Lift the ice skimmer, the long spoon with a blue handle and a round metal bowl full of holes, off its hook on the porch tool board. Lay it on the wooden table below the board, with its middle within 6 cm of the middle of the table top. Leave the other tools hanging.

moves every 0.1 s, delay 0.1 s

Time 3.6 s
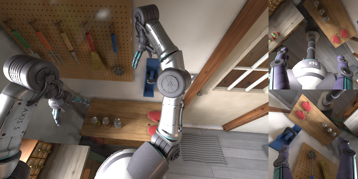C553 R511577348500600500425500434083t500450596i508549597m492549597e532562305 L454579288500600501575500566083t500550596i508451597m492451597e441564241

hold
R500500500500500499500
R500503503502498496500
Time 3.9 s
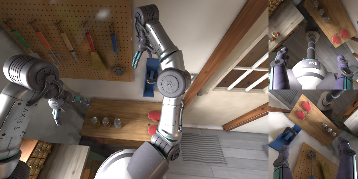C553 R511577348501600500425501434083t500450596i508549597m492549597e532562305 L454579288500600501575500566083t500550596i508451597m492451597e441564241

R501508509505496491500
R501512515508493485500
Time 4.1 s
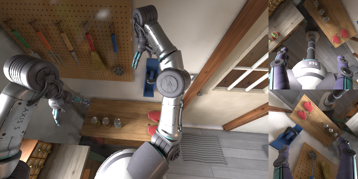C553 R511578350507600504427508432083t500450596i508549597m492549597e531562305 L454579288500600500575500566083t500550596i508451597m492451597e441564241

R501514520511489478500e491502503
R501514525513483472500e490503504
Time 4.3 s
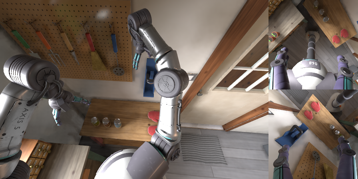C553 R511581354522597513435524428083t500450596i508549597m492549597e529563306 L454579288500600500575500566083t500550596i508451597m492451597e441564241

R500512529514478467500e487504504
R496509532514473462500e485505504
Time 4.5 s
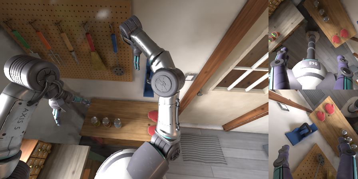C553 R512584361541587528455545423083t500450596i508549597m492549597e526564307 L454579288500600500575500566083t500550596i508451597m492451597e441564241

R488505533513468458500e484506503
R478502532512463456500e483505503
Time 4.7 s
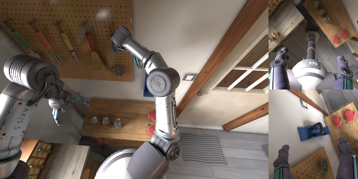C553 R510585368556568547491562422083t500450596i508549597m492549597e523565308 L454579288500600500575500566083t500550596i508451597m492451597e441564241

R468500529510461454500e484506503
R458501523508460453500e484507503
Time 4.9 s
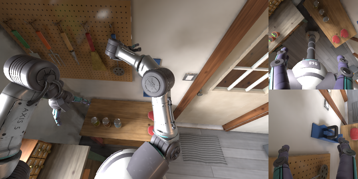C553 R503585375559544568535563430083t500450596i508549597m492549597e519566308 L454579288500600500575500566083t500550596i508451597m492451597e441564241

R450505516506461455500e485507503
R447509509505464458500e486507503
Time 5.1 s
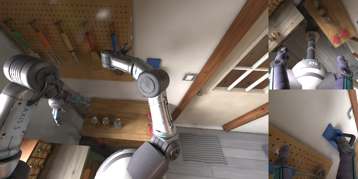C553 R495585378551526582564552444083t500450596i508549597m492549597e517567309 L454579288500600500575500566083t500550596i508451597m492451597e441564241

R449512502504467463500e488506502
R455513497504472469500e491506501
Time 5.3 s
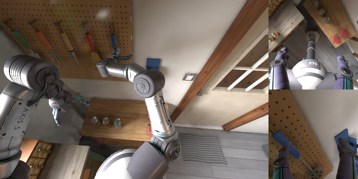C553 R480588380528508596592524471083t500450596i508549597m492549597e513569309 L454579288500600500575500566083t500550596i508451597m492451597e441564241

R464512495503479476500e493505501
R476509495502486484500e495503501
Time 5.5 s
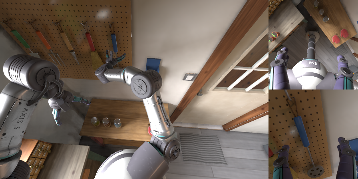C553 R472591379513501599599507487083t500450596i508549597m492549597e511570310 L454579288500600500575500566083t500550596i508451597m492451597e442564241

R488504497501493493500
R497501499500497498500
